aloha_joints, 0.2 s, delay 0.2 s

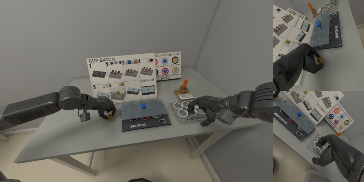R joints 120 57 -101 128 -100 59 -139, 440 -141 110, 0 0 -100, 82 57 0, 47, tips 15 16 125, 24 77 126, 7 77 126, -10 40 66, -22 39 60. L joints 80 87 -73 134 80 -53 13, 389 272 35, 0 0 -100, -81 59 0, 10, tips 15 -28 124, 16 -62 125, 7 -44 69, -10 -40 61, -21 -40 55. Torso joints 189. Base. Camera 156 27 460, 72 25 -65, 29 -96 -5
[1.400, 1.526, -1.278, 2.332, 1.404, -0.921, 0.222, 0.10, 0.015, -0.028, 0.124, 0.016, -0.062, 0.125, 0.007, -0.044, 0.069, -0.010, -0.040, 0.061, -0.021, -0.040, 0.055, 2.101, 1.002, -1.765, 2.229, -1.746, 1.030, -2.421, 0.49, 0.015, 0.016, 0.125, 0.024, 0.077, 0.126, 0.007, 0.077, 0.126, -0.010, 0.040, 0.066, -0.022, 0.039, 0.060, 0.189, 0.000, 0.000, 0.000]

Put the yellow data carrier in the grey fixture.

[1.540, 1.356, -1.234, 2.316, 1.499, -1.080, 0.248, 0.00, 0.016, -0.039, 0.121, 0.017, -0.052, 0.122, 0.007, -0.044, 0.065, -0.010, -0.041, 0.057, -0.021, -0.041, 0.052, 2.098, 1.002, -1.767, 2.228, -1.749, 1.028, -2.421, 0.48, 0.015, 0.016, 0.125, 0.024, 0.077, 0.126, 0.007, 0.077, 0.126, -0.010, 0.040, 0.066, -0.021, 0.040, 0.059, 0.190, 0.000, 0.000, 0.000]
